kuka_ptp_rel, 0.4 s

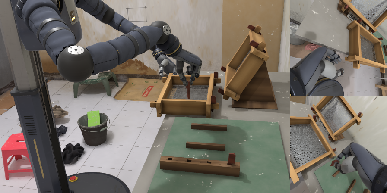R joints 52 54 -61 110 51 -62 35, 548 -206 976, -1 3 -100, 94 33 0, 0, tips 15 36 124, 16 55 125, 7 45 63, -10 43 56, -22 41 51. L joints 27 57 -60 86 -58 34 -161, 469 197 844, -24 -90 -37, -86 3 50, 24, tips 15 -27 124, 21 -67 125, 4 -66 125, -13 -67 122, -28 -69 109. Torso joints 772. Camera 472 -1287 1413, -7 91 -41, 100 4 -8

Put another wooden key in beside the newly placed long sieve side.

R: PTP_REL {A1 3.19, A2 -4.99, A3 -3.36, A4 -2.89, A5 7.47, A6 3.03, A7 -13.88}
L: PTP_REL {A1 -0.03, A2 -0.08, A3 0.03, A4 -0.13, A5 0.02, A6 0.04, A7 -0.09}
L: GRIP(24.3)
